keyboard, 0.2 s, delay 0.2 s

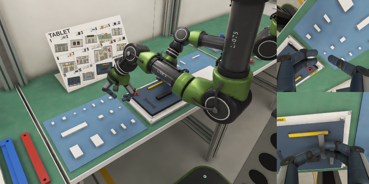R 153 667 892, 1 100 0, 79 -1 61, 5, tips 0 -11 128, 12 11 130, -12 11 130. L -68 621 703, 0 100 0, -99 0 17, 23, tips 0 20 129, 12 -20 130, -12 -20 131. Base. Camera 722, 1 64 77, 100 -2 0

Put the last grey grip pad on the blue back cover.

R> a24 s36 x3
